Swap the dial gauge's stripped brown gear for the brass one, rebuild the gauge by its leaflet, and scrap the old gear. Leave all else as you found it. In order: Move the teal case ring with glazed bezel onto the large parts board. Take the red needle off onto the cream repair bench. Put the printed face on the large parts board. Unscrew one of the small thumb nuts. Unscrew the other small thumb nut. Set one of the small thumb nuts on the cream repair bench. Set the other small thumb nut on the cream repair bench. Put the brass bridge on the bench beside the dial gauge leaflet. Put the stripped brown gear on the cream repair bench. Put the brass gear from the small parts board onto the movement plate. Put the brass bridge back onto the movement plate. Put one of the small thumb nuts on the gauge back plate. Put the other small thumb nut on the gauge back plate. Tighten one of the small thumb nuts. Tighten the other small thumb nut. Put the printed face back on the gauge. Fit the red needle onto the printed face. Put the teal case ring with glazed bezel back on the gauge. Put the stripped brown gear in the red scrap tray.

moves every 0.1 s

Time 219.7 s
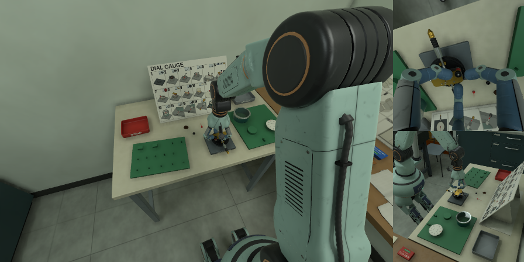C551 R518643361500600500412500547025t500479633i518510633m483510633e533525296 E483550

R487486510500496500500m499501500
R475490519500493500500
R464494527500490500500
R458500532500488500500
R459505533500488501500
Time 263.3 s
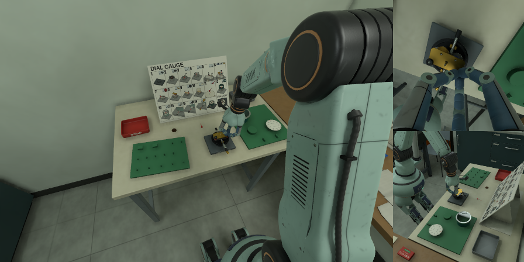C551 R533644365491600500599509505001t500493645i508502645m493506645e540525298 E483550

R500502500495558500500
R500502500495556500500
R500502500496553500500i497500499m502497499
R500502500497534500500t500501500i499500500m501499500
R499502500499513500500t500499500i501501500m499501500
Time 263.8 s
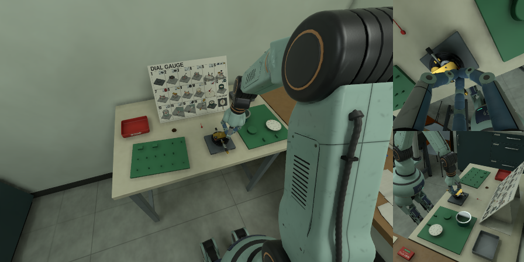C551 R533643365491600500565506424001t500492645i508503645m493507645e540525298 E483550

Rt500496500i503502500m497502500
Rt500494500i504503500m495503500
Rt500493501i506505501m492502501
Rt500494502i506506502
Ri504504501m496500501
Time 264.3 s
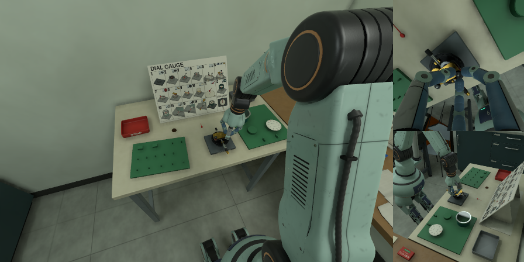C551 R533644364491600501563506422016t500485646i514507646m486510646e540525298 E483550

Rt500498501i501501501
hold
Rt500499500
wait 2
R500493500
R500487500500499500500
R500487499500494500500
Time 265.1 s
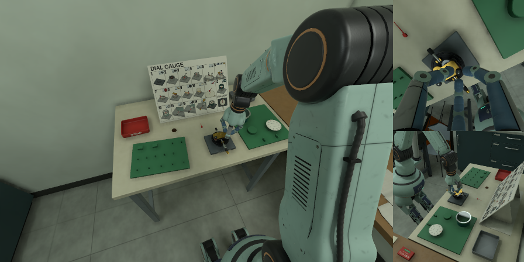C551 R533641364491600501563506423019t500482646i515509647m485509646e540524296 E483550

R499489499501486499500
R497492500503471499500
R496494499504458499500t500499500i501501500m498500501
R495496498504451498500
R495497499504448498500t500499500
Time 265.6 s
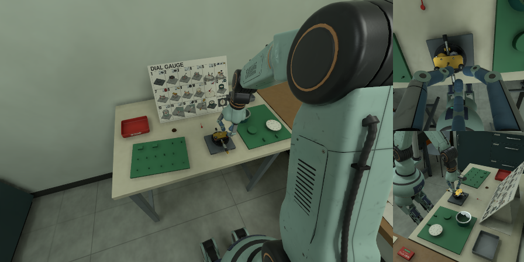C551 R531637364493600501596507473021t500482646i516509647m484509647e540522293 E483550

R495498499503446498500
R495498499503446498500
R495499498503445498500
R495499498503446497500
R495499499503447497500
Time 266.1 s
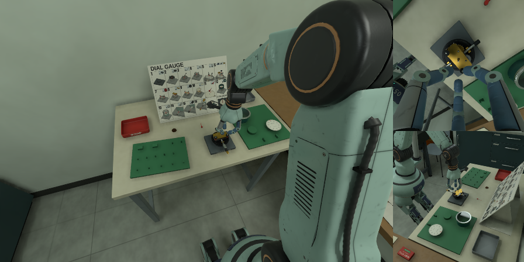C551 R529636363496600502573501568022t500481647i516509647m483509647e538522292 E483550

R495499499502446498500
R495500499501447498500
R495500499501451497500
R496500499501457498500
R497500499501467498500
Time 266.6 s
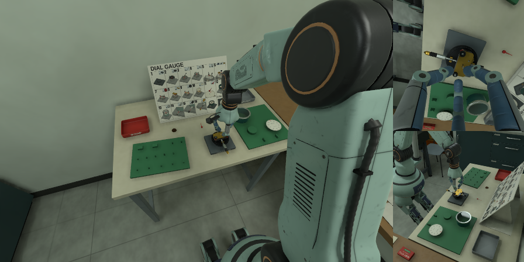C551 R526636362499600502488498599022t500481647i516509647m483509647e537522292 E483550

R499500499501485499500
R500499500500498500500
R499499500500491500500
R497500500500475499500
R496501499500461498500
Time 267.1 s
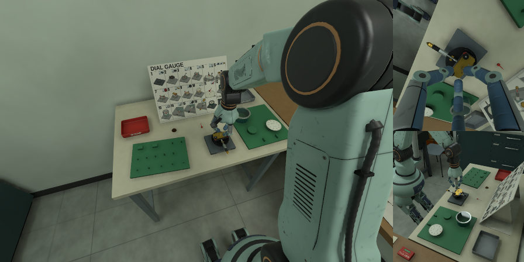C551 R525636362499600503459497591022t500481647i516509647m483509647e536522291 E483550

R496501499500453497500
R496500498500452497500
R495500498500452497500
R495500499500450497500
R495500499499450497500
